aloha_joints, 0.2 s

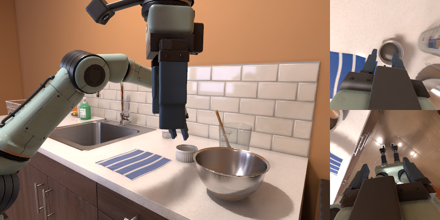R joints -48 23 2 59 -21 107 44, 297 24 273, 0 0 -100, 0 -100 0, 94. L joints -13 25 -61 70 16 53 4, 426 523 94, 31 25 -92, 74 -67 7, 44. Torso joints 282. Camera 258 -250 317, 14 98 -15, 99 -14 1
[-0.227, 0.444, -1.064, 1.220, 0.273, 0.930, 0.073, 0.46, -0.837, 0.404, 0.042, 1.031, -0.369, 1.865, 0.771, 1.00, 0.282]

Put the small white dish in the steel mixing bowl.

[-0.094, 0.547, -1.033, 1.042, 0.303, 1.158, 0.085, 0.46, -0.836, 0.402, 0.042, 1.033, -0.368, 1.865, 0.771, 1.00, 0.282]
